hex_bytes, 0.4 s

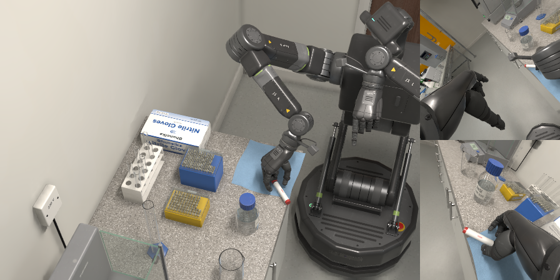R 148 1622 1188, 9 98 -19, -91 0 -42, 23, tips 15 21 124, 16 74 125, 6 43 75, -10 40 66, -21 39 60. L 382 1410 1233, 0 100 0, 32 0 95, 72, tips 15 12 123, 15 -106 124, 6 -44 74, -10 -40 66, -21 -39 60. Camera 1650, -3 76 65, 100 4 0

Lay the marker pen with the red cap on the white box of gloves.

7E67FE8737FA7FC7FBC388008008008008008008008008008008008008008008007FA8067FD800800800415800800800800800800800800800800800800800800800
